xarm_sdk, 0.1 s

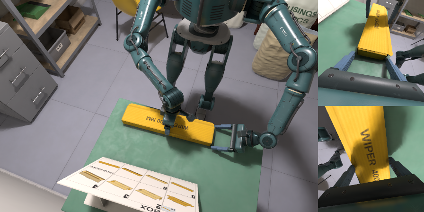R 540 -1 42, 1 -4 -100, 100 5 1, 98. L 536 212 20, 5 -85 -53, -100 -6 0, 91. Base. Camera 906 110 871, -45 -20 -87, -34 94 -4
right.set_servo_cartesian([540.1, -0.8, 41.5, 179.4, 2.1, 93.0])
right.set_gripper_position(753)
left.set_servo_cartesian([535.6, 211.5, 19.9, 179.7, -58.3, -86.5])
left.set_gripper_position(702)
base.move(0.0, 0.0, 0.0)

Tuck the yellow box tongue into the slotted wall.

right.set_servo_cartesian([540.5, -0.4, 39.2, 179.0, 2.1, 92.9])
right.set_gripper_position(735)
left.set_servo_cartesian([535.8, 217.2, 20.9, 179.5, -58.3, -86.3])
base.move(0.1, 0.0, 0.0)
